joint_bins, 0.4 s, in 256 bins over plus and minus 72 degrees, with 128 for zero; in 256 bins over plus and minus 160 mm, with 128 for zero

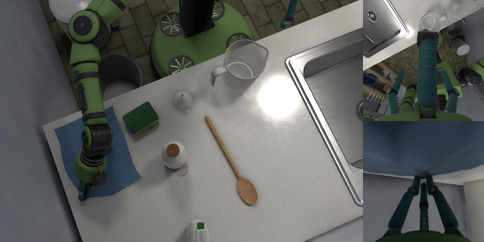R joints 63 66 -65 57 49 -54 21, 571 -676 929, 43 -52 -74, 43 84 -34, 16. L joints 143 -12 -106 37 143 -115 54, 408 -60 1323, 0 0 -100, 0 -100 0, 102. Torso joints 729. Camera 711 -426 2055, -20 8 -98, 39 92 0

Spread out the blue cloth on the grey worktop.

128 128 128 128 128 128 128 20 128 128 128 129 128 128 128 255 128
